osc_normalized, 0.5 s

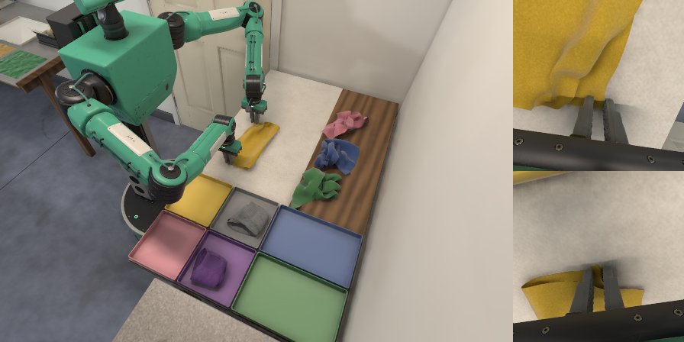R 438 14 13, 4 0 -100, -100 0 -4, 13. L 431 287 13, 3 0 -100, -100 0 -3, 14. Base. Camera 894 -696 1013, -26 56 -79, 91 42 0

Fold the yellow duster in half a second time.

[0.039, 0.006, 0.000, 0.005, -0.034, 0.002, 0.89, 0.042, 0.003, 0.001, -0.008, -0.036, -0.002, 0.89, 0.000, 0.000, 0.000]
